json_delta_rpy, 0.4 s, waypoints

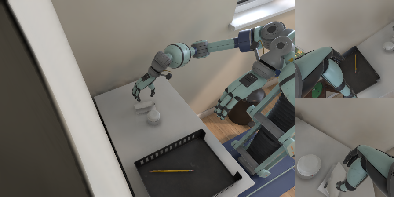R 669 -374 95, 1 0 -100, 99 -14 1, 55, tips 15 12 124, 21 82 125, 4 82 125, -12 82 122. L 504 -4 314, 0 0 -100, -100 0 0, 96, tips 15 12 123, 21 -106 124, 4 -106 125, -13 -107 122. Camera 917 274 844, -25 -62 -74, -89 44 -7

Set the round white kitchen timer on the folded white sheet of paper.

{"right": {"position": {"x": 4.5, "y": 67.3, "z": 11.3}, "rotation": {"roll": -0.1, "pitch": 0.0, "yaw": 0.1}, "grip": 0.66, "thumb": {"thumb_x": -0.1, "thumb_y": -4.5, "thumb_z": 0.0}, "index": {"index_x": 0.0, "index_y": 4.2, "index_z": 0.0}, "middle": {"middle_x": 0.0, "middle_y": 4.5, "middle_z": 0.0}, "ring": {"ring_x": 0.0, "ring_y": 4.2, "ring_z": 0.0}}, "left": {"position": {"x": -0.4, "y": 1.1, "z": 0.6}, "rotation": {"roll": -0.1, "pitch": 0.0, "yaw": 0.0}}}
